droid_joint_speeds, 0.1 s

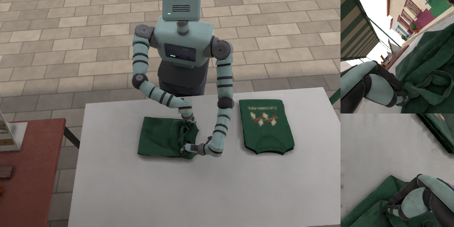R joints 92 8 -79 70 111 -86 5, 434 123 45, 7 -44 -89, -14 88 -45, 1, tips 12 31 104, 17 42 105, 4 47 104. L joints 53 25 -5 53 119 -98 -48, 610 152 50, 7 -45 -89, -14 88 -45, 1, tips 13 -27 105, 18 -41 105, 1 -41 107. Torso joints 216. Base. Camera 1063 249 1284, -47 -17 -87, -27 96 -4

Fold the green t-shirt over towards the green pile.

[-0.01, -0.07, -0.08, -0.05, -0.12, 0.02, 0.04, 1.00, 0.000, 0.000, 0.000, 0.000, 0.000, 0.000, 0.000, 0.000, 0.000, -0.01, -0.02, 0.02, -0.09, 0.04, -0.03, -0.10, 1.00, 0.000, 0.000, 0.000, 0.000, 0.000, 0.000, 0.000, 0.000, 0.000, 0.000, 0.000, 0.000, 0.00]
